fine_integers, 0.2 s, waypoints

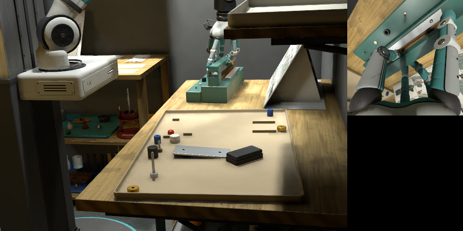R 513 380 115, -5 3 -100, 100 -7 -6, 24, tips 0 -23 147, 100 -32 140, 11 14 146, -11 15 145, -100 -33 140. Base. Camera 762 -1355 438, -24 93 -29, 97 23 -6
51306,38002,11515,-22578,-20972,256,2368,0,-2291,14653,9992,-3239,14001,1066,1445,14612,-1119,1493,14530,-10018,-3256,13982,0,0,0

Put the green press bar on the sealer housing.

51373,38180,11203,-22585,-20956,257,927,0,325,13065,9980,-3231,14045,1332,-737,13608,-1607,-99,13929,-10002,-3247,14023,5,40,1
